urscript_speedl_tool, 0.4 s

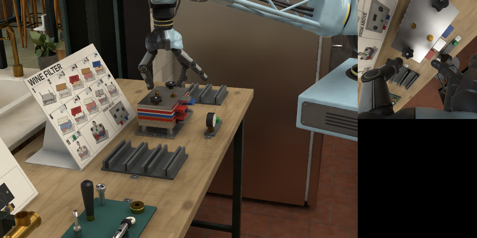R -56 504 1494, 0 100 0, 98 0 22, 72, tips 0 -49 176, 30 124 157, 0 46 178, -30 124 157. Camera 684, -1 39 92, 100 2 0

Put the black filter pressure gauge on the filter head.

speedl(in_tool([-0.022, 0.073, -0.003, -0.01, 0.00, -1.45]), a=5)
rq_move(134)
set_thumb([0.000, 0.000, 0.000])
set_index([0.000, 0.000, 0.000])
set_middle([0.000, 0.000, 0.000])
set_ring([0.000, 0.000, 0.000])
